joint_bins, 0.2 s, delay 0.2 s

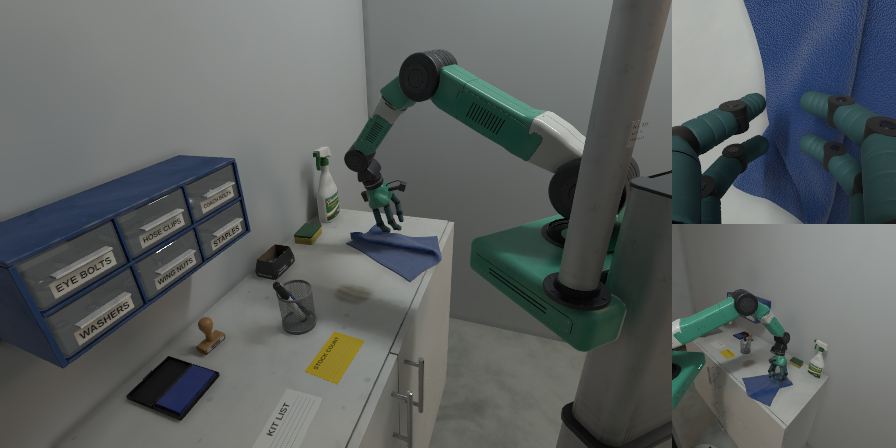R joints -25 56 84 -23 54 -97, 559 147 67, -5 -38 -93, -76 62 -21, 24, tips 18 -20 147, 18 20 147, -18 20 147, -18 -20 147. Torso joints 886. Camera -397 626 598, 86 -26 -44, -33 -94 -9

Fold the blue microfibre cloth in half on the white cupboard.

152 114 164 155 88 61 49 128 128 128 128 128 128 128 128 128 128 128 128 128
